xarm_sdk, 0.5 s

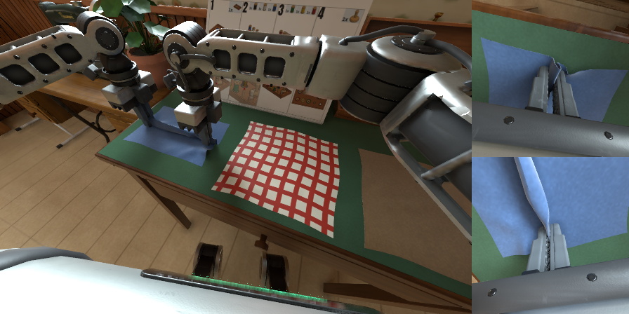R 397 127 793, 0 -1 -100, 96 -27 0, 3. L 447 316 794, 1 0 -100, 96 -27 1, 8. Base. Head 8 52. Camera 113 10 1094, 61 9 -79, 14 -99 0
right.set_servo_cartesian([396.5, 127.3, 793.4, -179.9, 0.4, 74.5])
right.set_gripper_position(21)
left.set_servo_cartesian([446.6, 316.1, 794.1, 179.5, -0.3, 74.5])
left.set_gripper_position(62)
base.move(0.0, 0.0, 0.0)
head.move(8.0, 51.9)

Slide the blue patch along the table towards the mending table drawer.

right.set_servo_cartesian([398.3, 126.2, 831.2, -179.8, 0.6, 74.5])
right.set_gripper_position(45)
left.set_servo_cartesian([447.5, 315.5, 831.4, 179.8, -0.3, 74.5])
left.set_gripper_position(0)
base.move(-0.1, 0.0, 0.0)
head.move(7.8, 51.9)
